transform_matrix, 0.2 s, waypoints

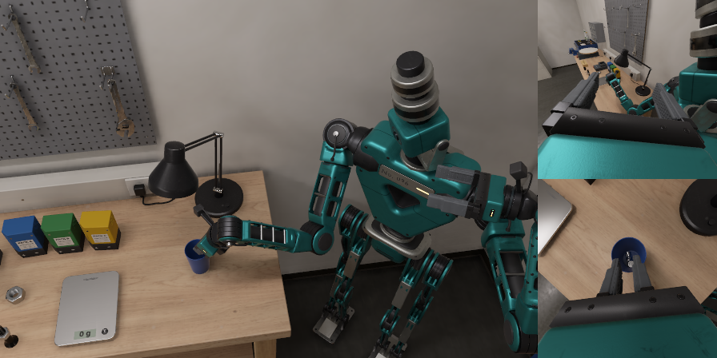R 481 -409 144, 4 -54 -84, -100 -7 0, 22. L 255 103 571, 23 -97 -12, -96 -21 -19, 94. Camera 971 207 1346, -51 -39 -76, -60 80 0
right matrix: 0.060 -0.997 0.039 0.481 -0.837 -0.071 -0.542 -0.409 0.544 0.000 -0.839 0.144; gripper: 0.022
left matrix: -0.157 -0.960 0.231 0.255 -0.160 -0.206 -0.965 0.103 0.975 -0.188 -0.121 0.571; gripper: 0.094

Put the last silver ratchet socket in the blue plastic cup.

right matrix: 0.064 -0.997 0.048 0.482 -0.833 -0.080 -0.548 -0.408 0.550 -0.005 -0.835 0.145; gripper: 0.062
